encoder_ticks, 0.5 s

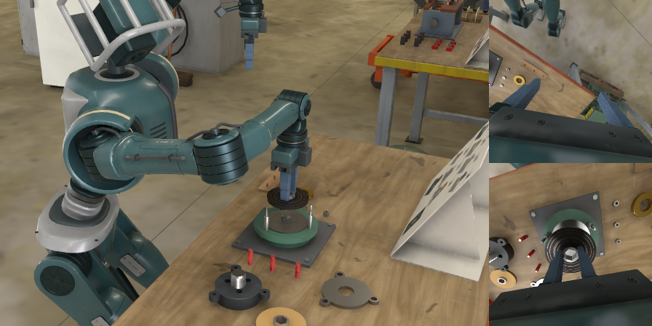R joints 109 36 -99 105 -74 89 -89, 432 -126 125, 0 0 -100, 40 92 0, 27. L joints -1 126 29 109 133 -99 33, 325 328 295, 0 0 -100, 0 100 0, 110. Torso joints 325. Base. Camera 371 -1418 822, -3 90 -44, 100 4 2
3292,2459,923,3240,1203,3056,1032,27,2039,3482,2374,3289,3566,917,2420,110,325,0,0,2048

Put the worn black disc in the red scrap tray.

3335,2646,902,3277,1202,3109,971,0,2040,3482,2375,3288,3567,916,2419,110,325,0,0,2048
